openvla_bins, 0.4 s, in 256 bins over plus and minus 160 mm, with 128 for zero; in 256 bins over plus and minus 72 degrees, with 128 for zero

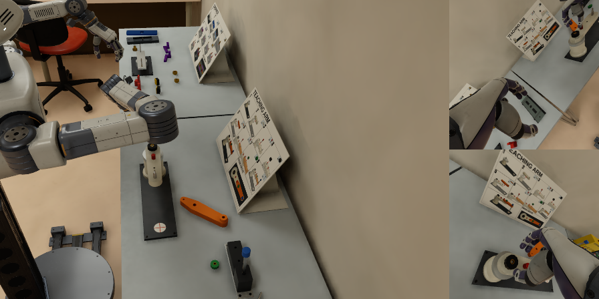R -263 -51 1445, -6 75 66, 100 9 -2, 43, tips 15 17 125, 24 76 125, 6 76 125, -10 40 66, -22 39 59. L -474 -378 1643, -6 76 65, -99 -14 8, 65, tips 15 -7 125, 24 -87 126, 7 -87 126, -10 -41 66, -22 -39 60. Base. Camera 1119, 6 -76 -65

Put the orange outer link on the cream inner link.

128 128 128 128 128 128 115 128 128 128 128 128 128 128 128 128 128 128 128 128 128 128 128 128 128 128 128 128 171 128 128 128 128 128 128 128 128 128 128 128 128 128 128 128 127 127 116
